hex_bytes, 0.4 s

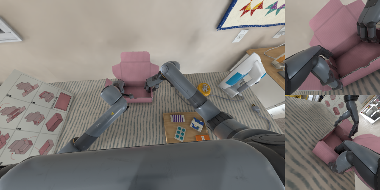R 62 613 404, 0 100 2, -100 0 -9, 7, tips 17 38 121, 25 60 123, 6 63 123, -14 61 121. L -131 574 369, 0 99 13, 6 13 -99, 95, tips 17 8 122, 29 -102 125, 6 -105 124, -18 -107 121. Base. Head -5 59. Camera 1552, 0 86 51, 100 0 0

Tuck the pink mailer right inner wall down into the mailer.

7FD7F78028038187E8FFF80A8497EB7FD7C27F78007DE8008027EF8007F481F8337C88087FF00080083A7FE8008008008007E57FB800800800800800800800800
